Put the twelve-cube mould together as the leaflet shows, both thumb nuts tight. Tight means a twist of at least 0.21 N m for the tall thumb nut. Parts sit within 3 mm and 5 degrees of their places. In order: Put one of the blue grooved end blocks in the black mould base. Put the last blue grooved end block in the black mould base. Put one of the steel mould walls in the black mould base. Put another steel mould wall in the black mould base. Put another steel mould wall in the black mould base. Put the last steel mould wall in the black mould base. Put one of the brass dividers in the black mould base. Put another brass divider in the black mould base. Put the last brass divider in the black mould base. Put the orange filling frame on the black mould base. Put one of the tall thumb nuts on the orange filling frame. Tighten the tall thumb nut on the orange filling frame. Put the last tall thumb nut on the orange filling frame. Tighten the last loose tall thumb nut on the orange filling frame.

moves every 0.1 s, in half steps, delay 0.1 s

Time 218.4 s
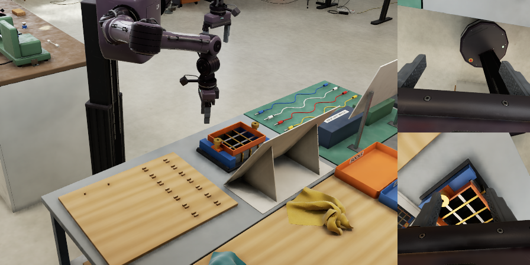C531 R519700601500600500486500599066e468606554 L528650665500600501429501430110e513566739

hold
hold
hold
hold
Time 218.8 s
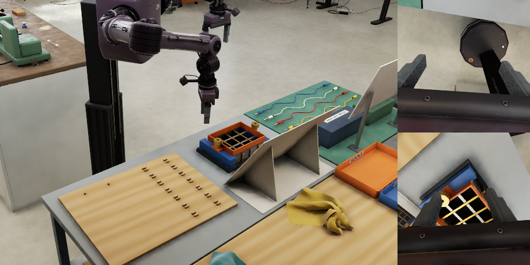C531 R519700601500600500486500599066e468606554 L528650665500600501429501430110e513566739

hold
hold
hold
R499498501
done
